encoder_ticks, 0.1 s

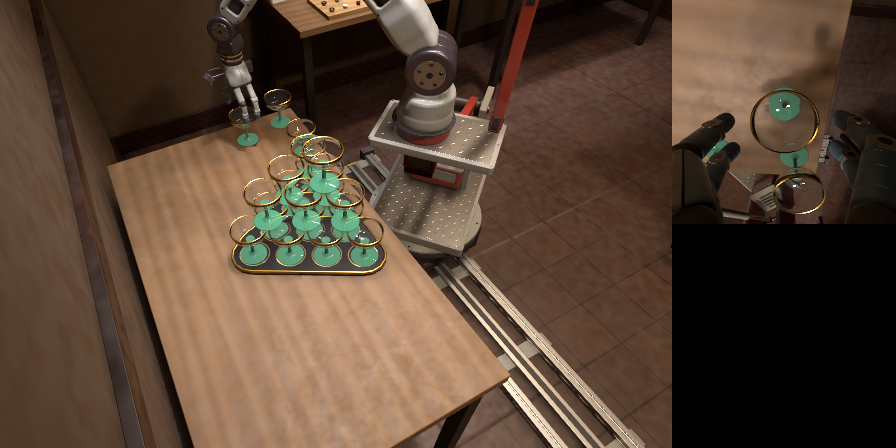R joints 79 35 107 0 39 45, 397 -531 124, 0 0 -100, -55 -84 0, 104, tips 19 -60 147, 18 60 147, -18 60 147, -18 -60 147. Torso joints 380. Base. Camera 1377 217 927, -61 -28 -75, -39 92 -2
2945,2446,3260,2045,2486,2555,104,19,-60,147,18,60,147,-18,60,147,-18,-60,147,380,0,0,2048

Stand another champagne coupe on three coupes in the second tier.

2946,2470,3257,2044,2466,2555,105,19,-60,147,18,60,147,-18,60,147,-18,-60,147,380,0,0,2048
